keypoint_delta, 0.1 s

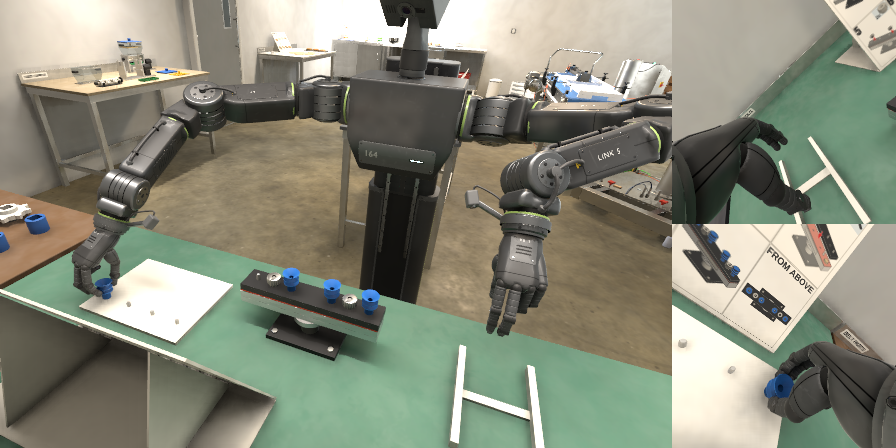R -450 500 576, 0 100 -1, -52 -1 -85, 21, tips 13 23 104, 20 57 105, 5 56 105, -9 35 49, -18 34 44. L 255 369 403, 0 100 0, 32 0 95, 66, tips 12 0 105, 20 -78 106, 5 -79 105, -8 -34 55, -18 -33 50. Base. Camera 537, 2 50 87, 100 -5 0

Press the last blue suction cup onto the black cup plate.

R501491500493499489509499514t503521492i498487496m500489496r500500499l500501499 L500500500499500496501500505t500500500i500500500m500499500r500500500l500499499 B500500500
